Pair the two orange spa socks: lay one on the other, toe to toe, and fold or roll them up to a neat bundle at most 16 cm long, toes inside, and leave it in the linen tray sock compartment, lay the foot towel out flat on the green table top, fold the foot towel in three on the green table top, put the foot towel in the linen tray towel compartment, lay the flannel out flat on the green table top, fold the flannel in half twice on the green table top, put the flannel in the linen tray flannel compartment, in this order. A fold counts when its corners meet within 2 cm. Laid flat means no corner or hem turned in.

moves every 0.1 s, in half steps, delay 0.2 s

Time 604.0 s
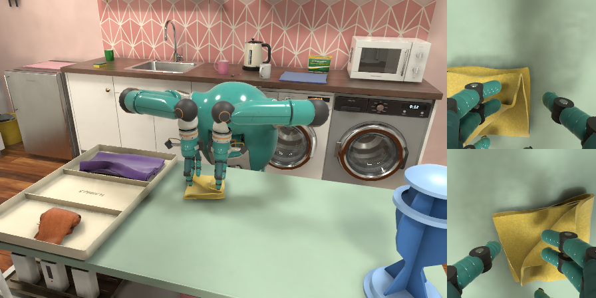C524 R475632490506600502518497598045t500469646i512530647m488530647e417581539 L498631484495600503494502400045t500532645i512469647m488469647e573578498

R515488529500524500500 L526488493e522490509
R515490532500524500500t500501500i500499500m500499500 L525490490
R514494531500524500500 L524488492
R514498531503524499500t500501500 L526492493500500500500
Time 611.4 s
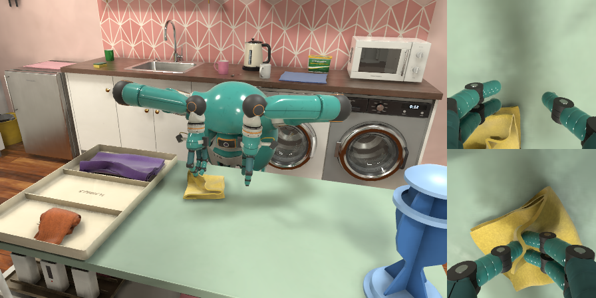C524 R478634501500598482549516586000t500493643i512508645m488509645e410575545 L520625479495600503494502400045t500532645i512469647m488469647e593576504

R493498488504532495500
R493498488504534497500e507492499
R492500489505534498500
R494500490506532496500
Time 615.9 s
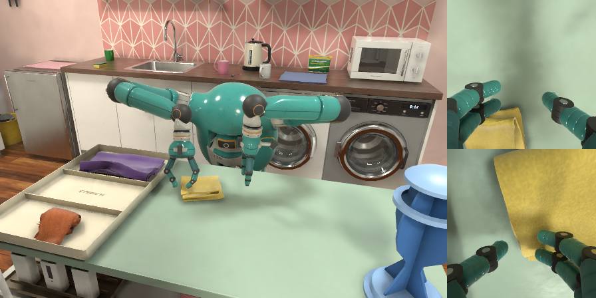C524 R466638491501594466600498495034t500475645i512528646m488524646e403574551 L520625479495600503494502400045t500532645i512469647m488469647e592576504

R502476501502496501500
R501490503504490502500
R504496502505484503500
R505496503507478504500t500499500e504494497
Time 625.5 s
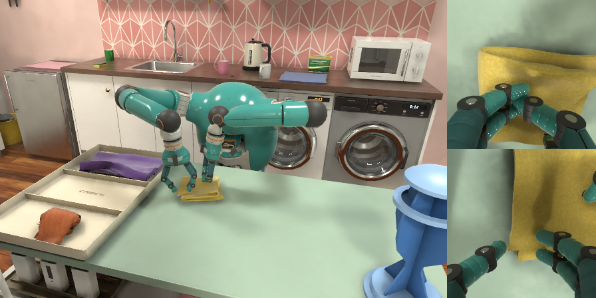C524 R466638484512599502599488512034t500474646i512525647m488525647e413578542 L487639500483598500511502401000t500499642i512500644m488498645e572578498

R499490506500492500500t500499500i500501500m500501500 L502488501t500508501i500494501m500495501
R496496507499488502500 L504496502t500508500i500492500m500492500
R496496507497484501500t500499500i500501500m500501500 L505498503t500503500i500496500m500496500
R497494512498480499500m500501500 L507498504501500498500t500504500i500495500m500495500
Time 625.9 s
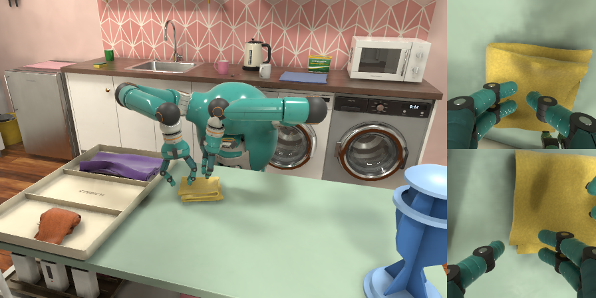C524 R466633485512599502598488515037t500472646i512527647m488527647e413576543 L487633500483599500511502401012t500515645i512486646m488486647e572576499

R496494513498476499500t500499500i500502500m500502500 L506498505t500504500i500496500m500496500
R496494518497472501500t500499500 L505496507499500497500
R496492518497468501500t500498500 L507496508t500504500i500497500m500497500
R497490519497466501500m500501500e491492509 L509496509500500496500
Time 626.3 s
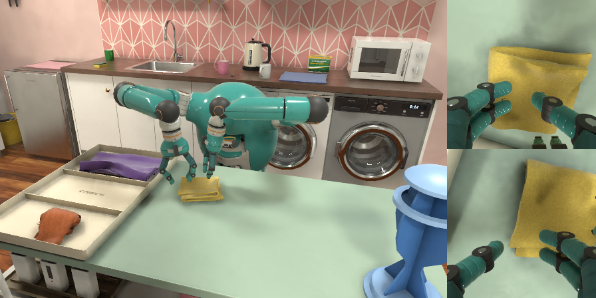C524 R465632487511599502595489529040t500471646i512528647m488528647e411576544 L488633501483599501511502401022t500520645i512481646m488481646e573575499

R501494521499466502500t500498500i500501500m500502500 L507494508t500503500i500497500m500497500
R501494521498466499500m500501500 L505494509
R501496521498464499500i500502500m500501500 L505494509501500498500t500503500i500496500m500496500
R501496521497464501500m500501500 L505496509502500496500
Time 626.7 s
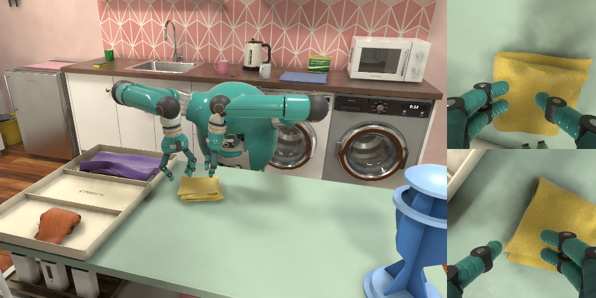C524 R464630492510599503585490552043t500469646i512529647m488529647e409575546 L490632503486599500511502401029t500524645i512478646m488478646e573574499

R502498519497464501500t500499500i500502500m500502500 L505496509500500496500t500503500i500497500m500497500
R504500520497466501500 L505496509m500498500
R506500519497466501500t500498500m500502500 L504498511501500498500t500503500i500497500m500497500
R506498519498464499500i500501500 L504498511502500496500
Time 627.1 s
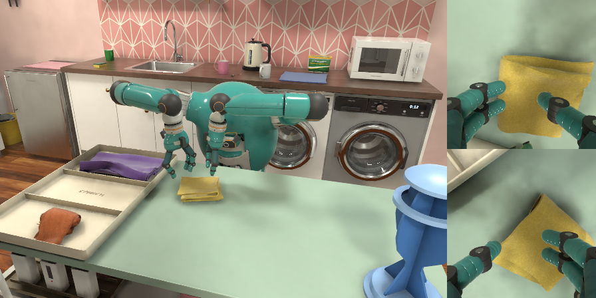C524 R465629496509600503568492573045t500468646i512531647m488531647e407575547 L491631505488599501511502401036t500527645i512474646m488474646e573573500

R507500517498464499500t500498500i500502500 L503498508t500503500i500497500m500497500
R506500519497466501500m500501500 L500498509499500497500
R508500520497466501500t500498500i500502500m500502500 L501498512499500497500t500503500i500497500m500497500
R510500520497466501500e498496504 L501500512500500496500
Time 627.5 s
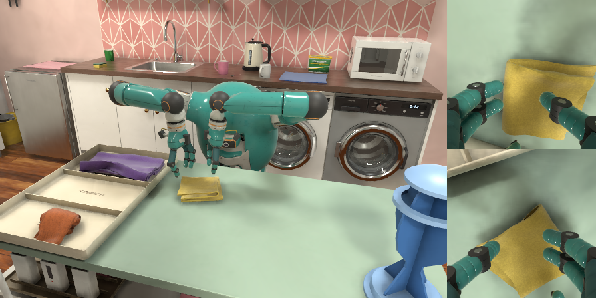C524 R466629500508600503546493588048t500467646i512532647m488532647e405576548 L492630507490599501511502401042t500530645i512471646m488471647e572572500

R510502520497464501500 L499500511t500503500i500497500m500497500
R508502520497466501500i500501500 L497500510501500498500
R507502517500468500500t500499500i500502500m500501500 L497500512501500498500t500503500i500497500m500497500
R508502515500470500500 L497500512
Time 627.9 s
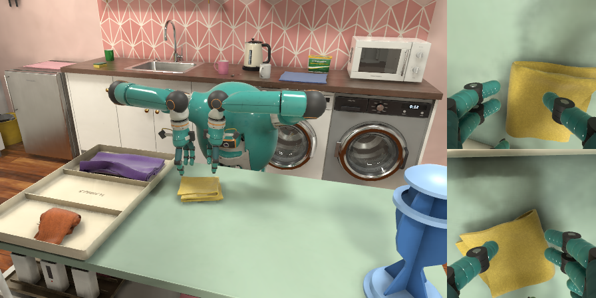C524 R468629505507600503522496598052t500465646i512534647m488534647e405576549 L492630509492600501511502401047t500533645i512468646m488468647e571572500

R509502513498474499500t500499500i500501500m500501500 L496498507501500498500t500502500i500498500m500498500
R509504513497478501500 L497500505501500498500
R506504510497482501500t500499500i500501500m500501500 L497500505t500501500i500498500m500498500
R505502507500486500500 L497500505499500497500
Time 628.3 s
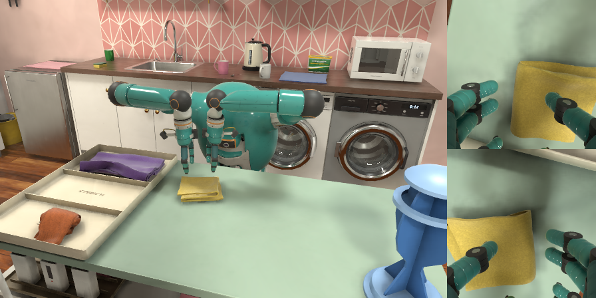C524 R470630508506600503499497600053t500464646i512535647m488534647e404577548 L491630511493600501511502401052t500535645i512466646m488466647e569571500

R504500506500490500500m500501500 L498500504m500499500
L499502502
hold
hold
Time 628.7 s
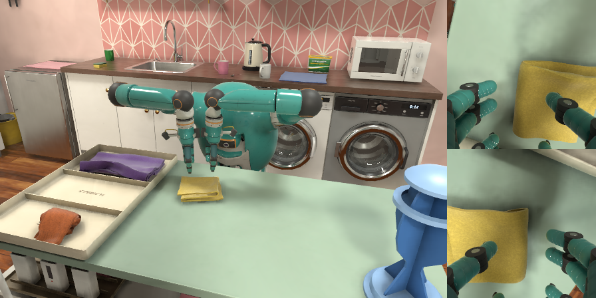C524 R471630510505600503488498599055t500464646i512536647m488535646e405577548 L491630512495600501511501401055t500536645i512464646m488465646e567571500

hold
L503500490i500501500m500501500
L505498480502500501500i500500501m500501500
L509500469t500496500i500503500m500503500
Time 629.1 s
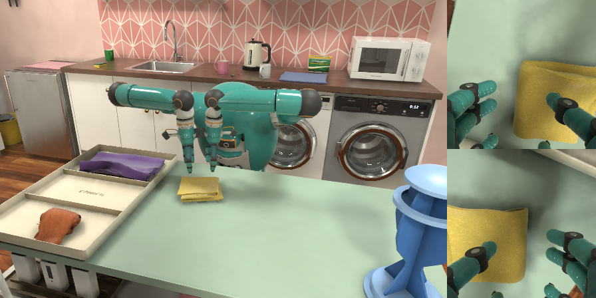C524 R471630510505600503488498599055t500464646i512536647m488535646e405577548 L491630512495600501511501401055t500536645i512464646m488465646e567571500

L509502460503500499500t500497500m500503500e513504500
L510502452504500500500t500495500i500504500m500504500
L509500449t500490498i500509499m500508499
L507502450502500501500t500498500i500502500m500502500
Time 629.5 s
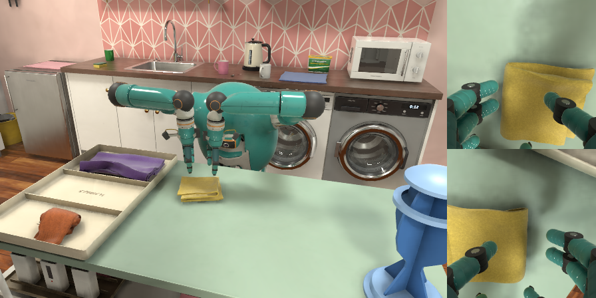C524 R471630510505600503488498599055t500464646i512536647m488535646e405577548 L493630505495600503511503401050t500534645i512467646m488467647e570572500

L503502453502500501500t500493499i500506499m500506499
L502504454504500500500t500502501i500500501m500500501
L501504456
L497504456502500501500t500502501i500500501m500500501
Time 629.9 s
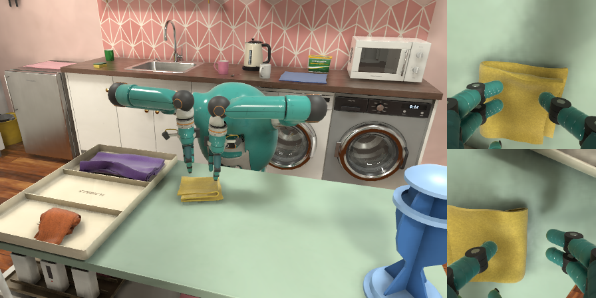C524 R471630510505600503488498599055t500464646i512536647m488535646e405577548 L494631494494600505511506401037t500527644i512473646m488473646e572575499

L495502460502500501500i500501500
L494504466504500500500t500496499i500504499m500504499
L492506471t500497500i500503500m500503500
L493512479t500496499i500504499m500504499
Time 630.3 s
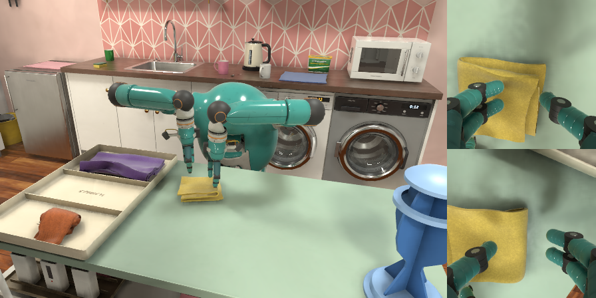C524 R471630510505600503488498599055t500464646i512536647m488535646e405577548 L494631485494599508511509401039t500529645i512473647m488473647e570577498

L495512487500500500500t500501500i500501500m500501500
L498508495t500501500
Li500499500m500499500
Lt500500501
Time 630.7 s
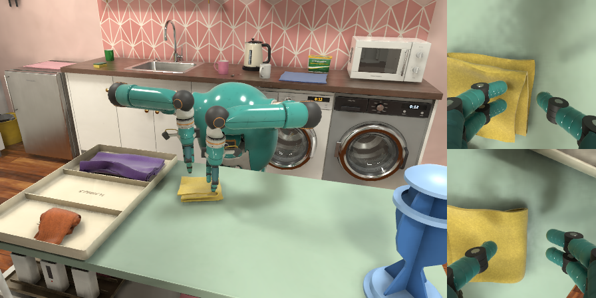C524 R471630510505600503488498599055t500464646i512536647m488535646e405577548 L492633481494599510511510401033t500526645i512476646m488476646e567579497

L500500500
hold
L499502502502500501500
L498506504504500500500t500498499
L500510504506500501500t500499500
L499512506508500502500t500499500
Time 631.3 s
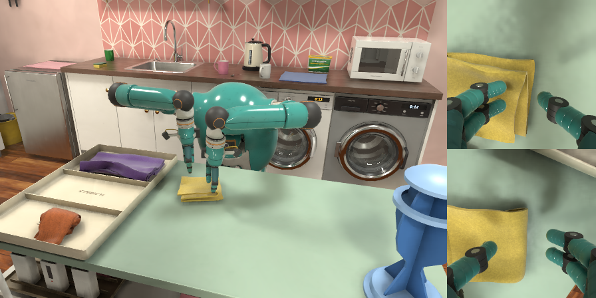C524 R471630510505600503488498599055t500464646i512536647m488535646e405577548 L492634481494599510511511401034t500526646i512475646m488475646e567580497

L500514504511500501500t500496499i500502499m500503499
L499516502511500501500t500499500i500499500m500499500
L499516502511502501500t500497499i500502500m500502500
L500514500510502503500t500501501i500501501m500500501
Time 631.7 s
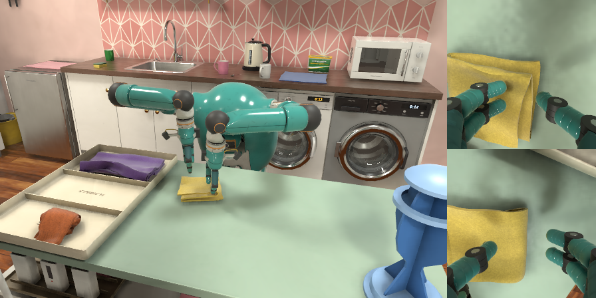C524 R471630510505600503488498599055t500464646i512536647m488535646e405577548 L492636483493598516511517402032t500524645i512475646m488476646e567582496

L500512500508500502500
L500508500506500501500t500498500i500503500m500503500
L499504502506500501500m500503499
L500502504509500500500t500490497i500507498m500507498
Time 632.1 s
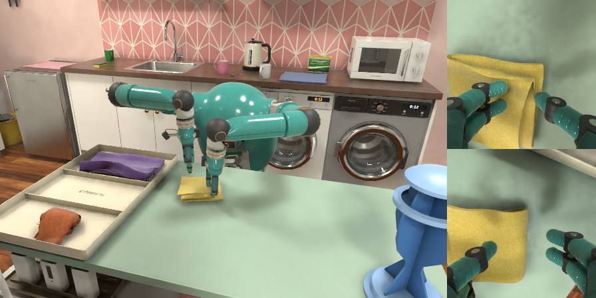C524 R471630510505600503488498599055t500464646i512536647m488535646e405577548 L492639483492597523510524403030t500524646i512476647m488476647e566585496

L499500506511500501500t500496500i500505500m500505500
L498500504509500500500t500497501
L497500505502500501500t500499501i500503501m500503501
L499498506496500500500t500496500i500504500m500504500
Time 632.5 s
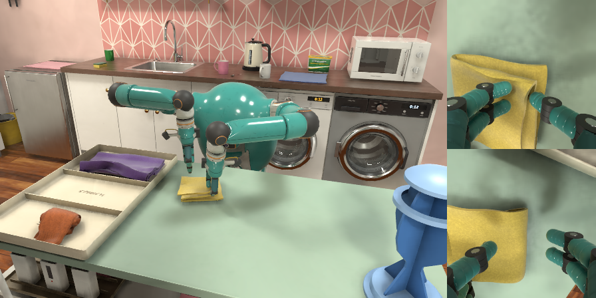C524 R471630510505600503488498599055t500464646i512536647m488535646e405577548 L492640484491595529510530405018t500517644i512482646m488482646e566586495

L501496507491500500500t500496500i500505500m500504500
L499496506489500499500t500499500i500501500m500501500
L500498504t500490496i500508497m500508497
Lt500481491i500515494m500515494
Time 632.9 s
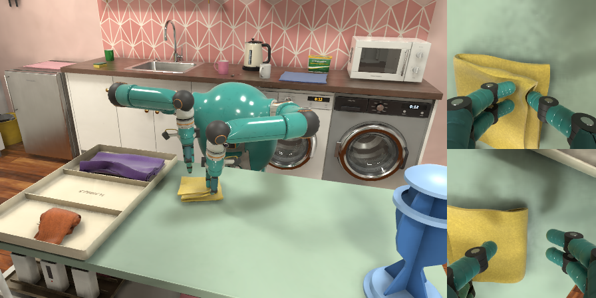C524 R471630510505600503488498599055t500464646i512536647m488535646e405577548 L492639485491596528510528405011t500514645i512486646m488486646e566586495

Lt500481490i500515493m500515493
Lt500507503i500495502m500498502
Lt500499500i500501500m500500501
Lt500490495i500509496m500508497
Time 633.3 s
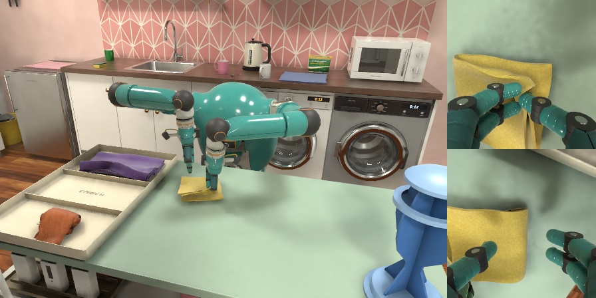C524 R471630510505600503488498599055t500464646i512536647m488535646e405577548 L492639485492597525510525404000t500505642i512493644m488493644e567585496

Lt500480489i500517493m500515493
Li500516493
Lt500482490
Li500515493m500513494
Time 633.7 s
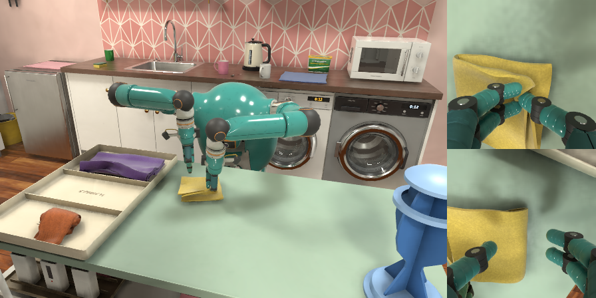C524 R471630510505600503488498599055t500464646i512536647m488535646e405577548 L492639485492597525510526404000t500505642i512493644m488494644e567585496

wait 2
L502500501t500482490
L504500500
L505502498
L508502497t500482489i500516492m500513493
L508502497i500517492
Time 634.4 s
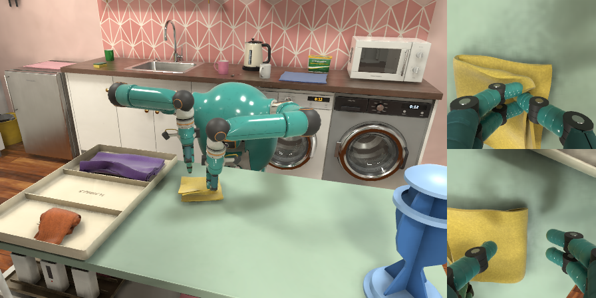C524 R471630510505600503488498599055t500464646i512536647m488535646e405577548 L492639486492597525510526404000t500503642i512494645m488496644e567585496

L508500497
L508500497e504492502
Re502494501 L506500496m500514493
L505500498
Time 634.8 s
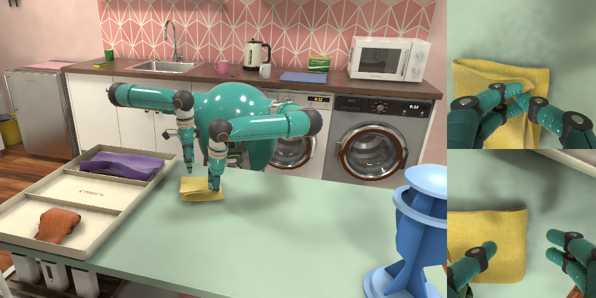C524 R471630510505600503488498599055t500464646i512536647m488535646e405577548 L494639485492597525510526404000t500503642i512494645m488496644e569585496

L505500498
hold
hold
hold
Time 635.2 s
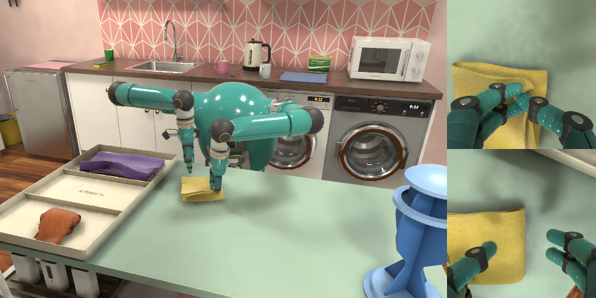C524 R471630510505600503488498599055t500464646i512536647m488535646e405577548 L495640484492597525510526404000t500503642i512494645m488496644e570584496

R500500496503500499500 L498502499
R500500491i500499500
R499500488504500500500 L496502500
R498500486504500500500t500501500 L495502502
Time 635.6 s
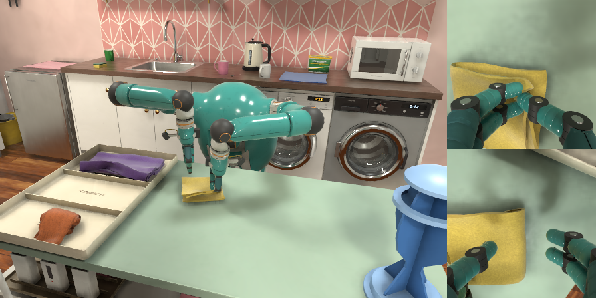C524 R471630509505600504488497599055t500464646i512536647m488535646e405577548 L495640484492597525510526404000t500503642i512494645m488496644e570584496

R497502483507498499500t500504500i500497500m500497500 L495502502
R495502478510498498500t500502500i500498500m500498500 L496504498i500516492
R495500473510500498500t500504500i500497500m500497500 L498504490t500489493i500510495m500507496
R496500471509500500500t500501500i500499500m500499500 L502504483t500501499i500501499m500498500
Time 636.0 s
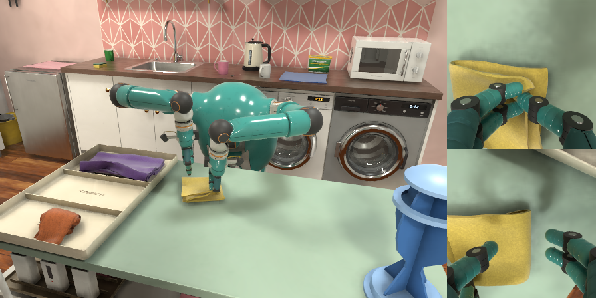C524 R470630506506599508487492599051t500466646i512534647m488534647e407578546 L494640485492597525510526404000t500503642i512494645m488496644e569584496

R498500472509498500500m500499500 L503504481t500517503i500486502m500484503
R500502473510498498500t500501500 L501502485t500511503i500492502m500490503
R501502471510500498500t500500499i500499500m500499500 L501496489t500518503i500484502m500484502
R498500472512500499500t500501500 L501492494t500511501i500487501
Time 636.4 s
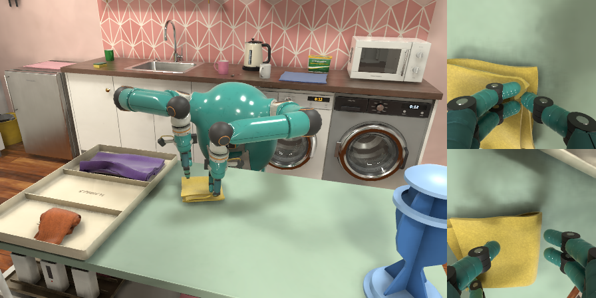C524 R470630500506599516486485598048t500467646i512533647m488533647e411580543 L494641481492597525510526404007t500512644i512488646m488488646e568585496

R500502473512498499500t500504500i500497500m500497500 L499484497t500507500i500491500
R500504473509498500500t500501500 L498480499i500498500m500497500
R501506471509500500500t500504499i500496499m500496499 L500476500
R502506472510500498500t500501500i500499500m500499500 L500478500
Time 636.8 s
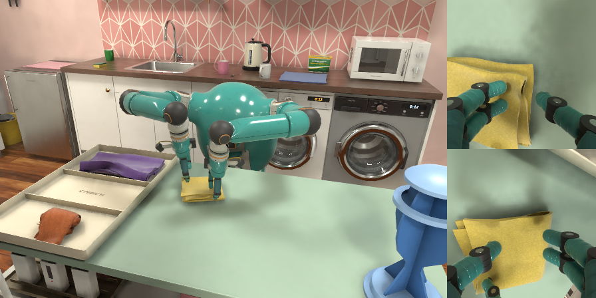C524 R470631495507597525485477596044t500470645i512531647m488531647e417582538 L494638480492596525510526404031t500524646i512475647m488477647e567584496

R505506471510498498500t500500501i500499500m500499500 L500486500
R505508471509498500500t500499500 L500496500
R506508474509498500500t500504500i500497500m500497500
R504506478509500500500t500501500i500501500m500501500
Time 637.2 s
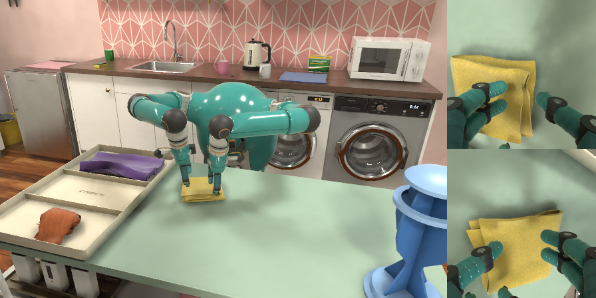C524 R470632489508594532484470594042t500470646i512529646m488529646e426584534 L494635480492597525510526404031t500524645i512476647m488476647e567583496

R503506481507500499500t500504500i500498500m500498500
R503506486506500501500t500499500i500500501m500499500
R503504490504500500500i500499500m500499500
R502502492t500498500
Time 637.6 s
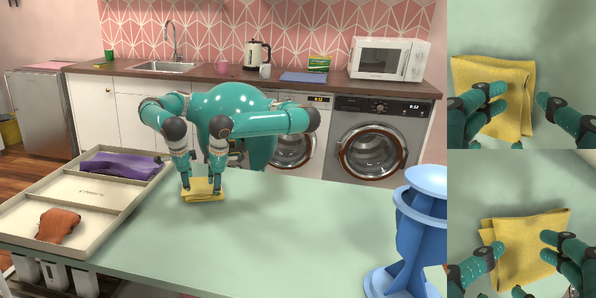C524 R471633484509592538484464592037t500473645i512528646m488528646e436587531 L494635480492597525510526404031t500524645i512476647m488476647e567583496

hold
R501500498502498501500
hold
R500500500500500500500
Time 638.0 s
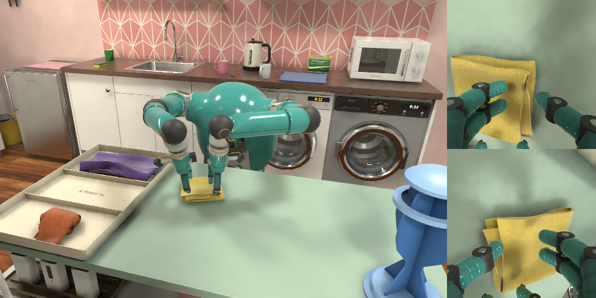C524 R471634483509591539484462591039t500472645i512527646m488527646e440588530 L494635480492597525510526404031t500524645i512476647m488476647e567583496

hold
hold
R501502498 L496500503497500501500i500501500m500501500
R501504498501500498500 L492500507495500502500t500495499i500505499m500504499
